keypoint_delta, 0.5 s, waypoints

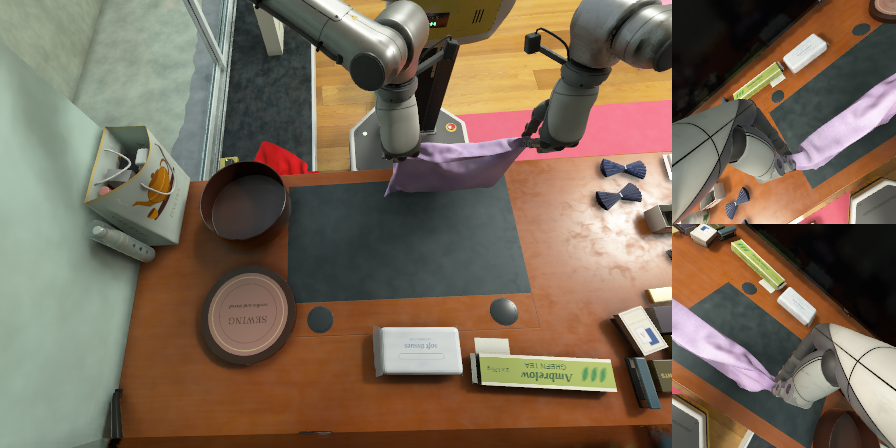R 85 604 391, -1 95 32, 9 32 -95, 0, tips 17 40 135, 19 53 135, 7 49 68, -11 46 60. L 334 605 400, -1 95 32, 2 -32 95, 0, tips 17 -41 135, 18 -55 136, 7 -49 68, -11 -47 60. Camera 856, -6 93 36, 100 7 0

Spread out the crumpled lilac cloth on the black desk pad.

R498471548499490523499494524t506543476i508461474m500499500r500499501 L498471548500490522500494523t506458476i509543473m500500500r500501500
